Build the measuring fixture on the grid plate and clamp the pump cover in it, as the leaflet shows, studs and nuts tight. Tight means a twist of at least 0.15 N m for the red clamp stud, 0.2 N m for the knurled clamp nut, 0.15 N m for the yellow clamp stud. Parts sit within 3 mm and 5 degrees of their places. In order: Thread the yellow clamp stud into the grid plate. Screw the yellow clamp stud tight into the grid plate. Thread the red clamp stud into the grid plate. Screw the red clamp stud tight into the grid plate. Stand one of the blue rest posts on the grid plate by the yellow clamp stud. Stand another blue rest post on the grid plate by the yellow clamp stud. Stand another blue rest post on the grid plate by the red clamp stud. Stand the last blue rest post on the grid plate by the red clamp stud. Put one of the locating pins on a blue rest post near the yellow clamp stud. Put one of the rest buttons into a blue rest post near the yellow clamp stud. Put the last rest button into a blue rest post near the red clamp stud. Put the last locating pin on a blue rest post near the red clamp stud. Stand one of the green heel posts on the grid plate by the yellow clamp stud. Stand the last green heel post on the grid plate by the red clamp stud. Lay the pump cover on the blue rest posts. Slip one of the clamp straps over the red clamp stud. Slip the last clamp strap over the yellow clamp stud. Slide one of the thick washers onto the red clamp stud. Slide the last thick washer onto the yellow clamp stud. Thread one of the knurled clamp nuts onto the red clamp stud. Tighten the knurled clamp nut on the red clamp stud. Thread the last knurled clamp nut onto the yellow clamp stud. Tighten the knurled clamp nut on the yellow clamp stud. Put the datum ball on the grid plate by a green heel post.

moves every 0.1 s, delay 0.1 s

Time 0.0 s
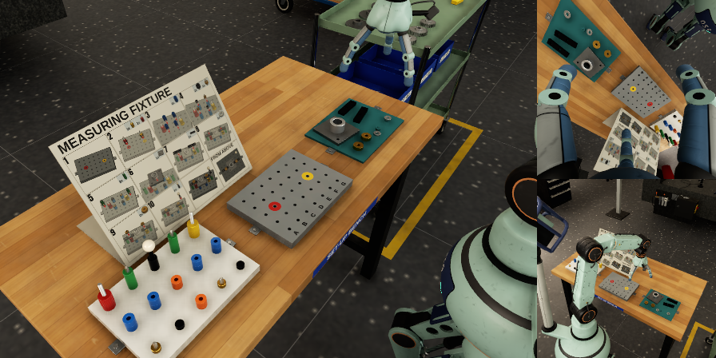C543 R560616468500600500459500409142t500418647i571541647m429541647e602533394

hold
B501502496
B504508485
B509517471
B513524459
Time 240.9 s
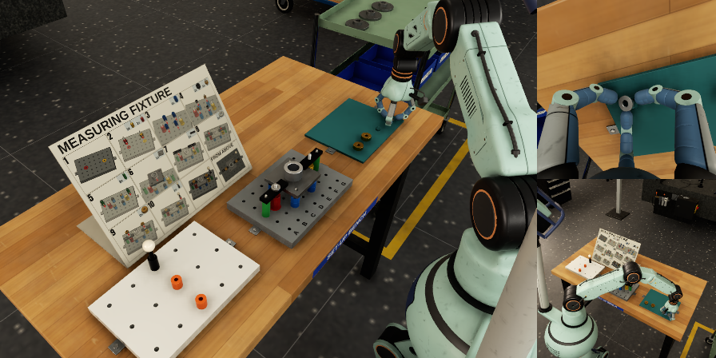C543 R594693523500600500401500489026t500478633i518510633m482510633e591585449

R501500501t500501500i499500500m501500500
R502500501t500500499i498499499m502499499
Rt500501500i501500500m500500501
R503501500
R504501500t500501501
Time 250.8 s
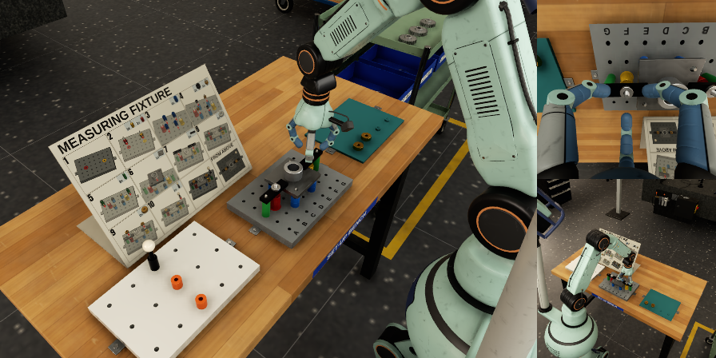C543 R524668455500600500406500465077t500453646i540523646m460523646e563547404

Rt500467501
Rt500482498i518511498m482510498
Ri509505498m491505498
hold
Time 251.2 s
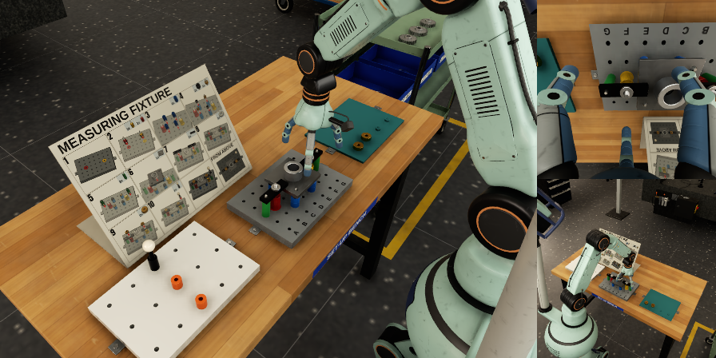C543 R524668455500600500406500465142t500418647i570540647m430540647e563547404

R500499500t500505500i496497500m505497500
R501493501t500513500i490494500m510494500
R504487504m510494500
R513486512500497500500t500509499i491495499m509495499
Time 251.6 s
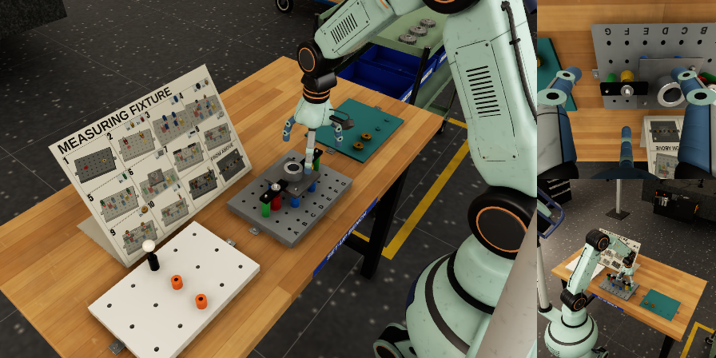C543 R525666456500600500406500465129t500427647i563536647m437536647e563546404

R521489520500494500500t500506499i491495499m509495499
R526495525500490500500t500505500i491495500m510495500
R527501527500486500500t500506500i490494500m511494500
R527505526500483500500t500507500i489494500m511494500
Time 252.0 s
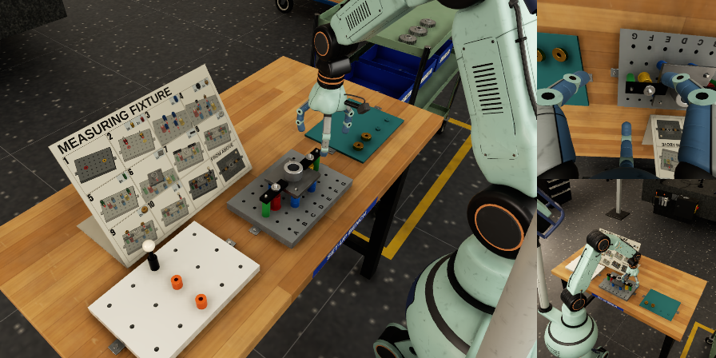C543 R534663464500600500411500454107t500435647i553530647m448530647e567545405

R527507526500482500500t500508500i490494500m510494500
R526507526501481500500t500508500i490494500m510494500
R526506526501480499500t500508500i490494500m510494500
R527507526501480499500t500508500i490494500m510494500
